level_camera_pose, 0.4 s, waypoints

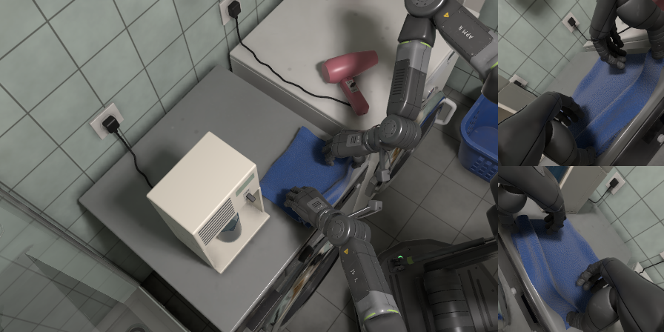R 154 1113 550, -1 100 6, -97 -3 25, 45, tips 15 15 124, 21 75 126, 4 76 125, -13 77 123, -28 79 110. L 52 1124 427, -19 97 15, 51 23 -83, 51, tips 15 -14 124, 21 -80 125, 4 -80 125, -13 -80 122, -27 -82 109. Camera 2001, -8 89 44, 100 9 0
R538778388499600506403497525045t500500500i500500500m500500500r500500500l500500500 L513781357481597515551523417051t500500500i500500500m500500500r500500500l500500500

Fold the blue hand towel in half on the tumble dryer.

R537778388494600507403493525051t500498500i500504500m500504500r501504499l501503499 L513781357481597515551523417052t501501501i500499500m501500500r500501500
